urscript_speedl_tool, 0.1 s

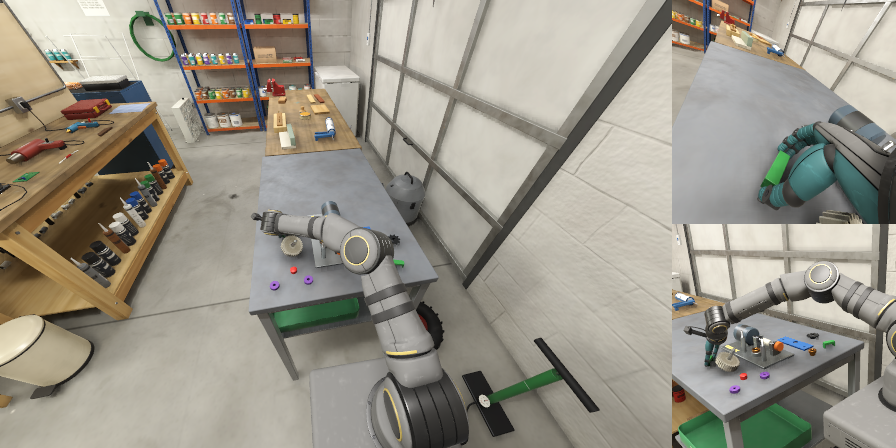R -190 609 601, -32 93 21, 55 0 83, 48, tips 12 9 105, 20 70 106, 5 69 106. Base. Camera 627, 0 69 72, 100 0 0

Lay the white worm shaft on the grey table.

speedl(in_tool([0.013, 0.012, -0.144, -0.09, -0.07, 0.25]), a=5)
rq_move(74)
set_thumb([0.000, 0.000, 0.000])
set_index([0.000, 0.000, 0.000])
set_middle([0.000, 0.000, 0.000])
set_base([0.000, 0.000, 0.00])
